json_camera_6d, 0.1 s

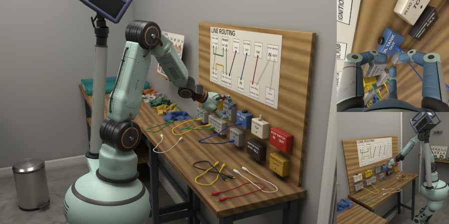R 280 2 1655, 80 44 41, -51 86 8, 29, tips 0 -22 132, 19 11 133, -20 12 133. Base. Camera 714, -2 -96 -29
{"arm": {"position": [0.280, 0.002, 1.655], "rotation": [0.317, 0.272, -0.909, -0.510, 0.857, 0.078], "gripper": 0.029, "thumb": [0.000, -0.022, 0.132], "index": [0.019, 0.011, 0.133], "middle": [-0.020, 0.012, 0.133]}, "base": [0.000, 0.000, 0.000]}

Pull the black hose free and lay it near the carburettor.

{"arm": {"position": [0.278, 0.001, 1.654], "rotation": [0.317, 0.273, -0.908, -0.524, 0.849, 0.072], "gripper": 0.029, "thumb": [0.000, -0.022, 0.132], "index": [0.020, 0.011, 0.133], "middle": [-0.021, 0.011, 0.133]}, "base": [0.000, 0.000, 0.000]}
